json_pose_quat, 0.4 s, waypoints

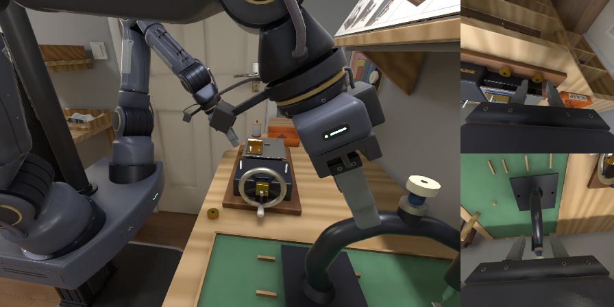R 619 -245 190, 50 0 -87, 0 100 -1, 50. L 426 179 72, 49 10 -87, -20 98 0, 38. Base. Camera 515 -451 335, -15 89 -44, 99 16 -1
{"right": {"position": [0.619, -0.245, 0.190], "rotation": [0.257, -0.002, 0.966, -0.003], "gripper": 0.050}, "left": {"position": [0.426, 0.179, 0.072], "rotation": [0.257, -0.095, 0.961, 0.027], "gripper": 0.038}, "base": [0.000, 0.000, 0.000]}

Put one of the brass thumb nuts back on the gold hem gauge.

{"right": {"position": [0.619, -0.244, 0.189]}, "left": {"position": [0.449, 0.185, 0.037]}}
